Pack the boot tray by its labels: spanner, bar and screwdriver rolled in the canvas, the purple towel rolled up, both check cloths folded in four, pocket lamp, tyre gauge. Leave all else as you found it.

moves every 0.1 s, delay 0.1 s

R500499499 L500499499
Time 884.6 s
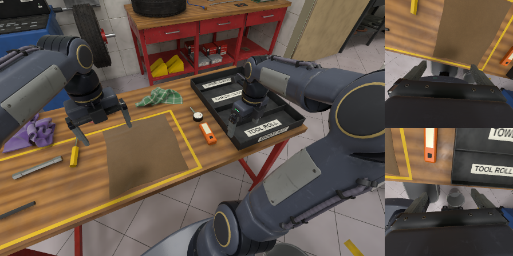C548 R544621355500600500583500555110e555535282 L440600331500600500583500556110e429540253 E467548

E509500
E533500
E566500
L499500498 E599500
E622499
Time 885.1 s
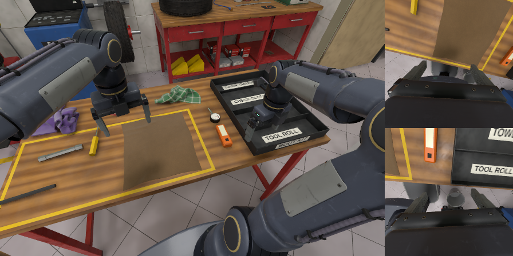C548 R565621346500600500591500540110e563535272 L458600339500600500591500541110e434540265 E476548

E633499
E628499
E608500
E576500
L499499499
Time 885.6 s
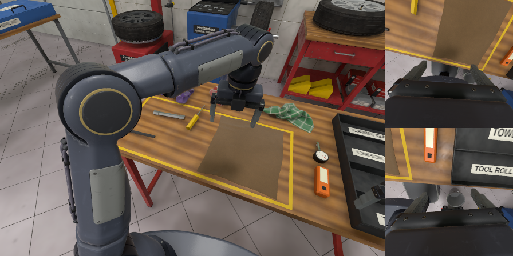C548 R621621286500600500598500480110e577535228 L529600343500600500598500480110e467540296 E512548

hold
hold
hold
hold
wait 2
B503499496
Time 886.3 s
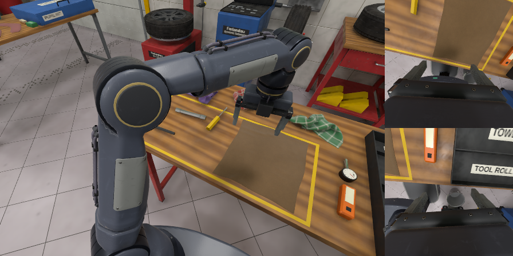C548 R628621268500600500594500466110e576535216 L546600338500600500594500466110e477540300 E520548

B513497482
B526494465
B534491454
B536490451
B529493461
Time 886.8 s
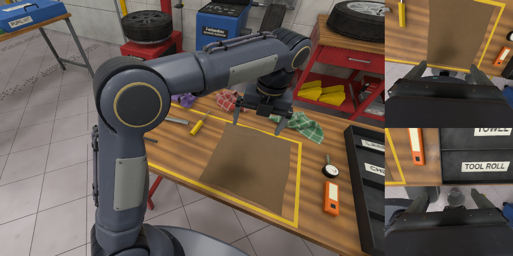C548 R628621268500600500594500466110e575535216 L546600338500600500594500466110e475540297 E520548

B517496477
hold
hold
hold
hold
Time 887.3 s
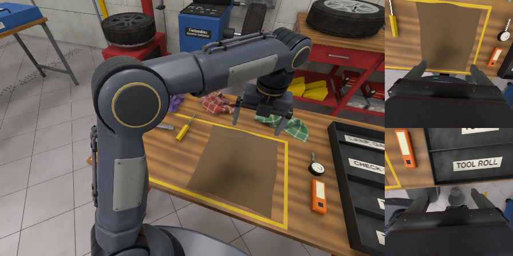C548 R628621268500600500594500466110e576535216 L546599337500600500594500466110e477539300 E520548

hold
hold
hold
E497500
E479504
E452510
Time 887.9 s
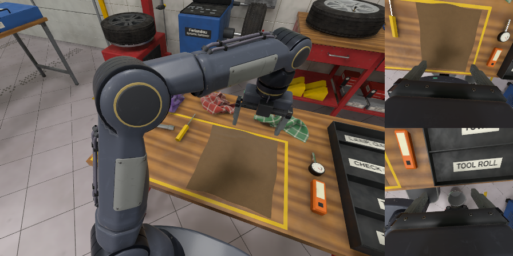C548 R628621268500600500594500466110e576535217 L545600338500600500594500466110e477540300 E520548

E430514
E427515
E447511
hold
hold
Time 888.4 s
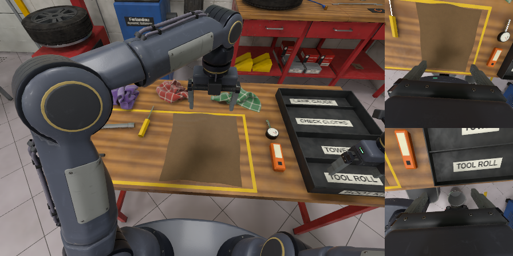C552 R610620306500600500600500496110e576534241 L510598347500600500600500496110e457538290 E502552

hold
hold
hold
hold
L490503501500504500500
L480506504500508500493
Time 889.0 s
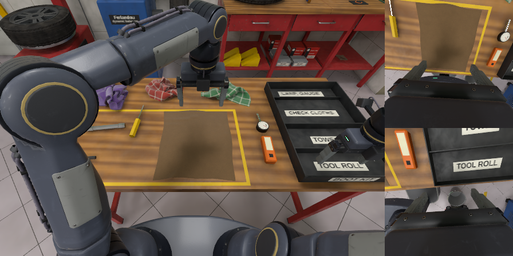C552 R607620310500600500600500500110e575534244 L505598348500600500600500499110e454538289 E500552

L469509506500512500500
L462512507500515500489
L459513507500516500500
L459514506500516500496
L461513506500516500500
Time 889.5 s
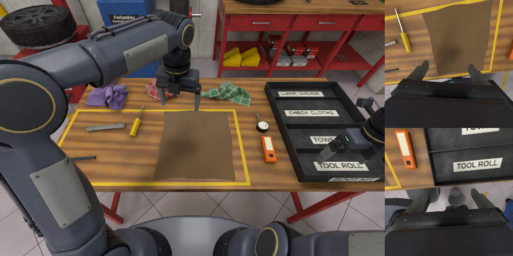C552 R607620310500600500600500500110e576534244 L487605352500600500596500474095e445538288 E500552

L462513507500516500495
L462513507500516500500
L461513507501516500496
L462512506501515500500
L461511507500516500496
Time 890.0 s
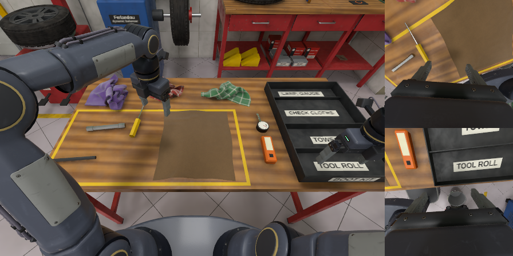C552 R607620310500600500600500500110e576534244 L466613356500600500584500446086e435538286 E500552

L460512508500516500500
L461513508500516500496
L461513507500516500500
L461513506501516500495
L461513506501516500500
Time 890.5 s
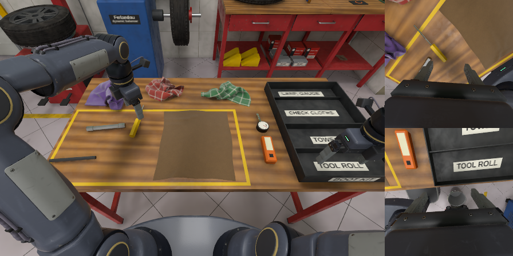C552 R607620310500600500600500500110e576534244 L444620360501600499564499423073e427540287 E500552

L461513507500516501496
L461513507500516501500
L461513507500516500496
L460513507501516500500
L460512508501516500496
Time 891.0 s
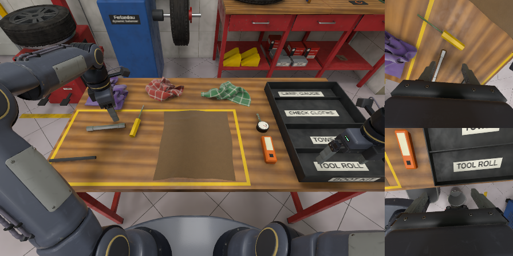C552 R607619310500600500600500500110e576534244 L423628364501600499537499407065e420544290 E500552

L463511507500515500500
L470510505500512500500
L478508504501509501500
L485504502501506501500
L492501500500504500500
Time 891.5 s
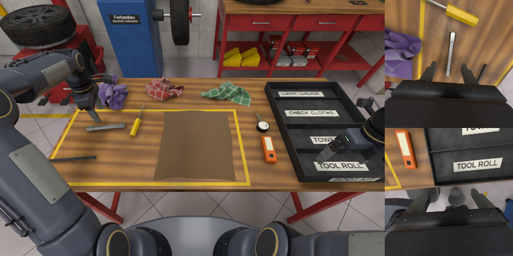C552 R607619310500600500600500500110e576534244 L406633368500600500514500401061e414550294 E500552

L497500500500501500503
hold
hold
hold
L500499499500500500496
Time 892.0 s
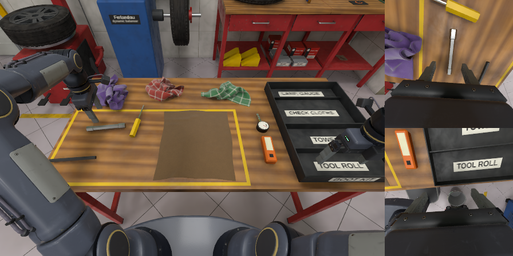C552 R607619310500600500600500500110e576534244 L405634368500600500513500401064e413550294 E500552

hold
hold
L500499499500500500506
hold
L500499498
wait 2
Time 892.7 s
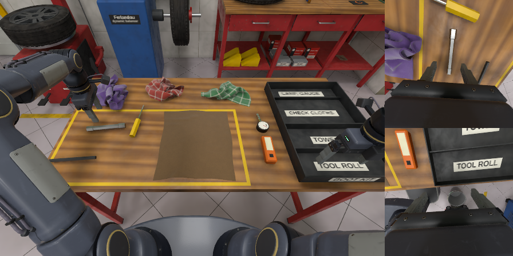C552 R607619310500600500600500500110e576534244 L405633368500600500513500401060e413550294 E500552

L500499499
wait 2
L501505499500500500503
L501511498500500500496
L501517498
L502521497500500500493
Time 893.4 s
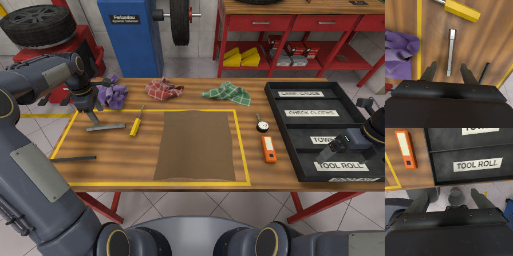C552 R607619310500600500600500500110e576534244 L405637368500600500513500401061e413551295 E500552

L502523497
L502523497501499500488
L502521498
L502518498
L501514498
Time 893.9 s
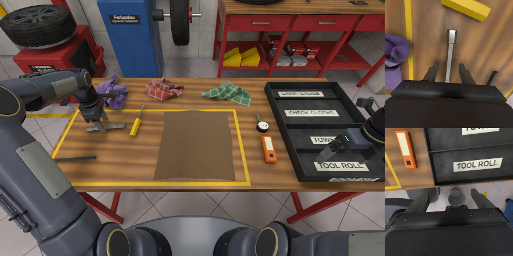C552 R607619310500600500600500500110e576534244 L406648367500600500513500401051e412553297 E500552

L501509498
L500505499
L500501499500500501503
hold
L500498499500500500500
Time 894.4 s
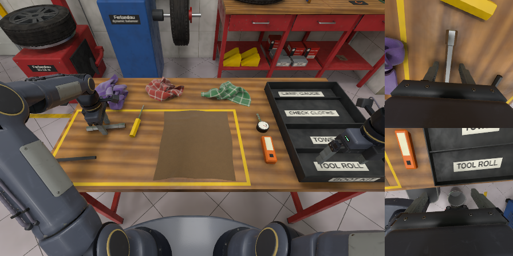C552 R607619310500600500600500500110e576534244 L407653366500600500513500401051e412555299 E500552

hold
L500499499500500500496
hold
hold
L500499500500500500460
L500499500500500500460
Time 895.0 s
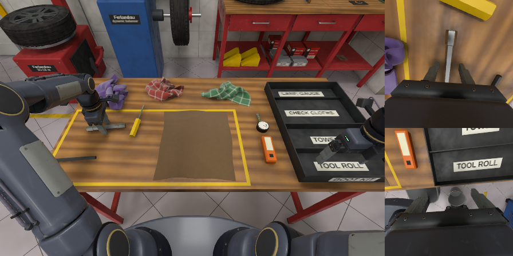C552 R607619310500600500600500500110e576534244 L407653366500600500513500401050e412555299 E500552

L500500499500500500464
hold
hold
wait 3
L500490499
L500480498
